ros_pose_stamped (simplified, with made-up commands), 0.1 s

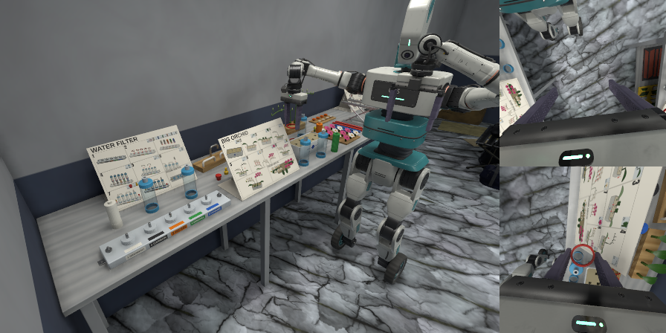R 447 -334 1057, 0 0 -100, 0 -100 0, 58. L 405 170 1186, 0 0 -100, 0 100 0, 128. Base. Camera 1428 489 1516, -57 -67 -48, -76 65 -2
right_pose: {position: {x: 0.4474, y: -0.3337, z: 1.0573}, orientation: {x: -1.000, y: -0.001, z: -0.002, w: 0.001}}
right_gripper: {position: 0.0576}
left_pose: {position: {x: 0.4054, y: 0.1698, z: 1.1859}, orientation: {x: 0.000, y: 1.000, z: 0.000, w: 0.001}}
left_gripper: {position: 0.1280}
base: {forward: 0.0000, left: 0.0000, turn_left: 0.000}

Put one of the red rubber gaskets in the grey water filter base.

right_pose: {position: {x: 0.4481, y: -0.3336, z: 1.0571}, orientation: {x: -1.000, y: -0.001, z: -0.001, w: 0.001}}
right_gripper: {position: 0.0548}
left_pose: {position: {x: 0.4060, y: 0.1698, z: 1.1856}, orientation: {x: 0.000, y: 1.000, z: 0.000, w: 0.000}}
base: {forward: 0.0209, left: 0.0000, turn_left: 0.000}
